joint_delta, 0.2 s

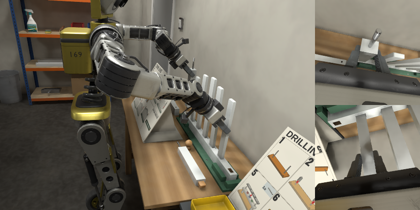R joints 59 90 -81 122 -140 38 57, 452 -380 187, 71 2 -71, -2 100 0, 29. L joints 87 16 -90 117 -137 99 99, 450 -2 276, 71 1 -71, 1 -100 0, 36. Torso joints 478. Base. Camera 43 -1019 588, 22 88 -41, 98 -21 5

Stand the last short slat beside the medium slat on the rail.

R499499499500497502501471 L500500500500500501500490 B500500500
